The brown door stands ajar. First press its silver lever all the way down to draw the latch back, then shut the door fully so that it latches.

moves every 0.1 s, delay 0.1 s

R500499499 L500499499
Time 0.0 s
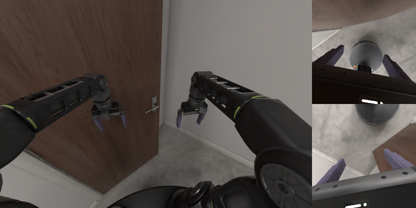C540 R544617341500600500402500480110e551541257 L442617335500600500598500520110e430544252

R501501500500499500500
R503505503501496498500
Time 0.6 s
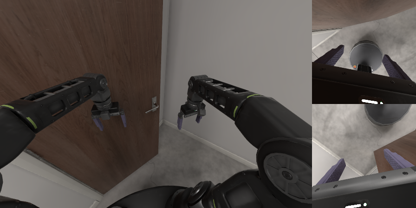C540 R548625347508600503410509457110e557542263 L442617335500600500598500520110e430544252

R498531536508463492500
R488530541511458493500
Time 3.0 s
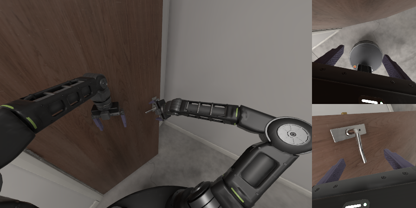C540 R494630382456567560540574446110e591566293 L442617335500600500598500520110e430544252

R489516513
R489515514501500501460
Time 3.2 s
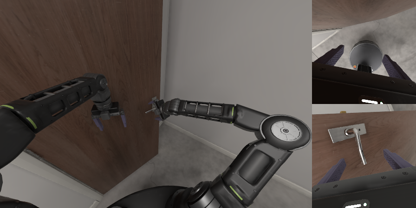C540 R492634384456567559541574446099e589567298 L442617335500600500598500520110e430544252

R490514512501500501460
R491511511500500500460
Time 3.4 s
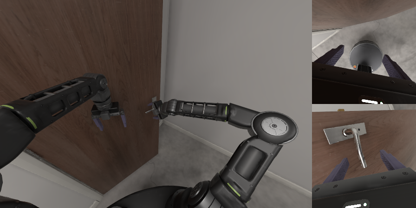C540 R490637388455567559540574447081e587570302 L442617335500600500598500520110e430544251

R492508510500500500460
R493505509501501500460
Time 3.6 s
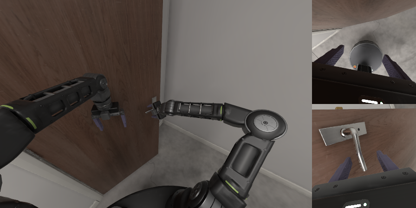C540 R488640390455567559540574446063e586572305 L442617335500600500598500520110e430544251

R494503507501501500460
R495501505500500500460
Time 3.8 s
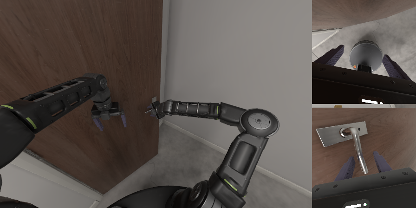C540 R486641392455567560540574447045e585573307 L442617335500600500598500520110e430544251

R497501503500500500460
R498499501
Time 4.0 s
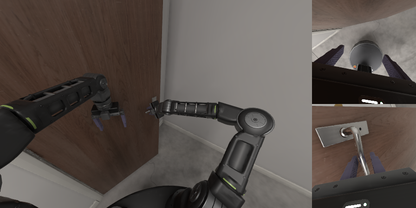C540 R485641393455567559540574446027e584574309 L442617335500600500598500520110e430544251

R499499500
hold
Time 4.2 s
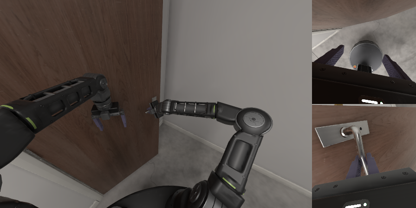C540 R485641394455567560540574447017e584574309 L442617335500600500598500520110e430544251

hold
R501504500504501496500
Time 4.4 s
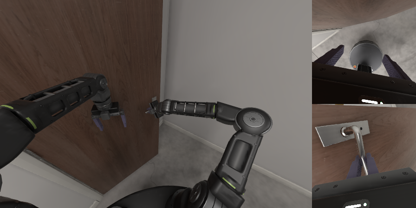C540 R485641394455567559541574447016e584574309 L442617335500600500598500520110e430544252

R502509501508501490500
R504512502510501487500
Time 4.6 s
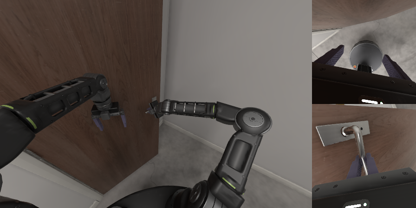C540 R485642394459566562545574451016e581572310 L442617335500600500598500520110e430544252

R505512502510501486500
R506512503510501485500e488506513
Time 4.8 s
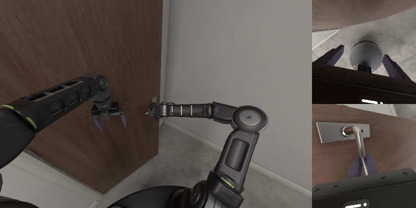C540 R486645395466565568553573457016e579572311 L442617335500600500598500520110e430544252

R506512504511501485500
R507511504511501485500
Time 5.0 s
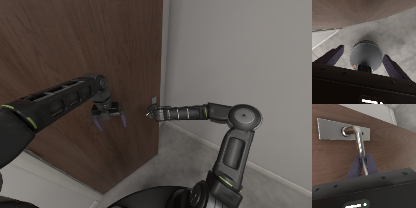C540 R487647396474562574562570463016e576574314 L442617335500600500598500520110e430544252

R508511505511501485500
R509510505511501485500
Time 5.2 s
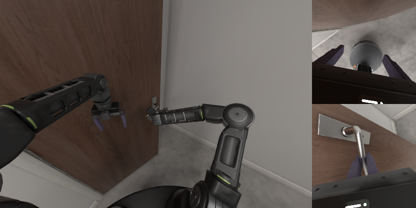C540 R488649396481558579569565469016e573575317 L443617335500600500598500520110e430544252

R509509506510501486500
R508508505509501488500
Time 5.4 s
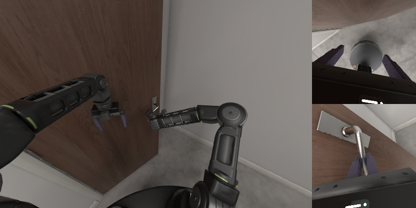C540 R490651398487553584577559475016e570576320 L443617335500600500598500520110e430544252

R506506506507501490500
R499504513504499495500
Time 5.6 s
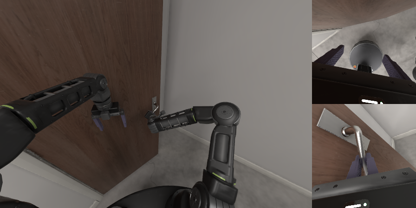C540 R491652399491548587581555478016e567578321 L443617335500600500598500520110e430544252

R491505523501496496500e493513510
R481505535500494496500e489516513
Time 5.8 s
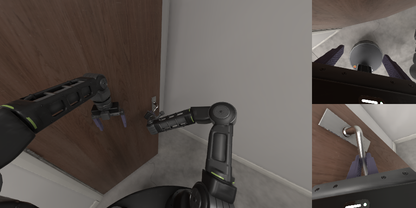C540 R489652402490546588581555481016e566580324 L442617336500600500598500520110e430544252

R474505542500492496500e484518515
R470505544500491497500e480519515
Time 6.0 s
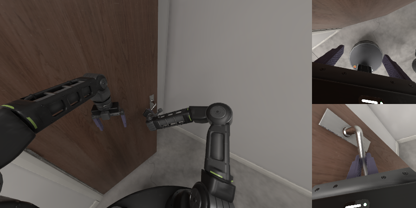C540 R483652410485546587583554485016e563584327 L442617336500600500598500520110e430544252

R470505542501491497500e478520514
R469504539501491497500e475520513
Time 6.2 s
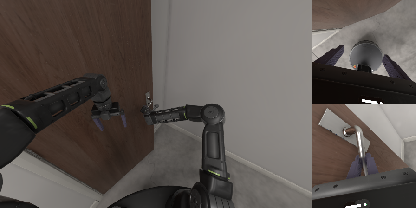C540 R474652420479546586584554491016e558588330 L443617336500600500598500520110e430544252

R469504536501492497500e473521512
R472504532501492497500
